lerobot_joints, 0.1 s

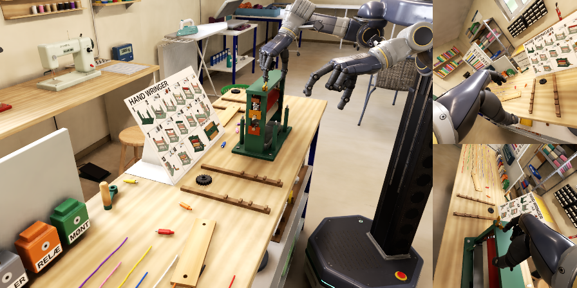R joints 14 101 -78 84 73 -74 45, 543 54 280, 4 1 -100, 88 47 4, 46, tips 15 1 124, 19 81 127, 6 43 74, -10 40 66, -21 39 60. L joints 89 80 -60 116 68 -64 24, 492 363 315, 41 0 -91, -91 0 -41, 86, tips 15 4 124, 24 -97 125, 6 -98 126, -10 -40 66, -21 -39 59. Torso joints 609. Base. Camera 848 1119 600, -9 -88 -47, -99 11 0
{"right_j1.pos": 14.3, "right_j2.pos": 101.4, "right_j3.pos": -78.5, "right_j4.pos": 84.0, "right_j5.pos": 72.5, "right_j6.pos": -74.0, "right_j7.pos": 44.6, "right_grip.pos": 48, "right_thumb_x.pos": 15.3, "right_thumb_y.pos": 0.6, "right_thumb_z.pos": 124.1, "right_index_x.pos": 18.6, "right_index_y.pos": 80.6, "right_index_z.pos": 126.7, "right_middle_x.pos": 6.0, "right_middle_y.pos": 43.4, "right_middle_z.pos": 74.4, "right_ring_x.pos": -9.9, "right_ring_y.pos": 40.1, "right_ring_z.pos": 65.8, "right_little_x.pos": -21.4, "right_little_y.pos": 39.2, "right_little_z.pos": 59.6, "left_j1.pos": 88.6, "left_j2.pos": 79.5, "left_j3.pos": -60.5, "left_j4.pos": 115.6, "left_j5.pos": 68.4, "left_j6.pos": -63.8, "left_j7.pos": 24.0, "left_grip.pos": 90, "left_thumb_x.pos": 15.2, "left_thumb_y.pos": 3.8, "left_thumb_z.pos": 124.1, "left_index_x.pos": 24.0, "left_index_y.pos": -97.0, "left_index_z.pos": 125.3, "left_middle_x.pos": 6.3, "left_middle_y.pos": -97.9, "left_middle_z.pos": 125.6, "left_ring_x.pos": -9.5, "left_ring_y.pos": -40.4, "left_ring_z.pos": 65.9, "left_little_x.pos": -21.0, "left_little_y.pos": -38.7, "left_little_z.pos": 59.1, "t1.pos": 609.0, "forward.pos": 0.0, "left.pos": 0.0, "turn_left.pos": 0.0}

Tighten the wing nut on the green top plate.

{"right_j1.pos": 16.5, "right_j2.pos": 103.2, "right_j3.pos": -75.9, "right_j4.pos": 81.3, "right_j5.pos": 77.7, "right_j6.pos": -74.1, "right_j7.pos": 36.8, "right_grip.pos": 40, "right_thumb_x.pos": 15.3, "right_thumb_y.pos": 0.5, "right_thumb_z.pos": 124.0, "right_index_x.pos": 20.9, "right_index_y.pos": 63.0, "right_index_z.pos": 124.5, "right_middle_x.pos": 5.9, "right_middle_y.pos": 43.4, "right_middle_z.pos": 74.5, "right_ring_x.pos": -9.9, "right_ring_y.pos": 40.1, "right_ring_z.pos": 65.7, "right_little_x.pos": -21.0, "right_little_y.pos": 38.4, "right_little_z.pos": 59.7, "left_j1.pos": 88.2, "left_j2.pos": 79.5, "left_j3.pos": -60.9, "left_j4.pos": 115.3, "left_j5.pos": 68.0, "left_j6.pos": -63.7, "left_j7.pos": 24.2, "left_grip.pos": 90, "left_thumb_x.pos": 15.1, "left_thumb_y.pos": 4.5, "left_thumb_z.pos": 124.0, "left_index_x.pos": 24.1, "left_index_y.pos": -97.2, "left_index_z.pos": 125.3, "left_middle_x.pos": 6.3, "left_middle_y.pos": -98.4, "left_middle_z.pos": 125.7, "left_ring_x.pos": -9.6, "left_ring_y.pos": -40.4, "left_ring_z.pos": 65.6, "left_little_x.pos": -20.8, "left_little_y.pos": -38.8, "left_little_z.pos": 58.7, "t1.pos": 609.9, "forward.pos": -0.5, "left.pos": 0.1, "turn_left.pos": 0.0}
